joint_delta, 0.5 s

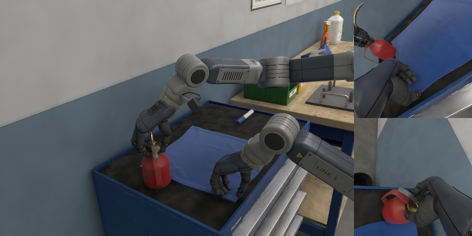R joints 32 82 -70 56 58 -66 9, 706 -257 112, 2 -14 -99, 98 17 0, 30, tips 16 24 124, 21 67 126, 4 71 126, -13 62 122, -28 63 109. L joints -35 45 -4 71 8 -78 -8, 512 -166 17, 0 0 -100, -68 74 0, 20, tips 15 -30 125, 21 -64 125, 4 -65 125, -12 -65 122, -28 -67 109. Torso joints 646. Camera 707 439 515, -9 -91 -41, -99 13 -6

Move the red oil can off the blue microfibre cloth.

R494532521495513466493485t501522494i499487496m501489497r500498499l500500500 L500499500500500499500502t500501500i501500500m500499501r500500500l500500500
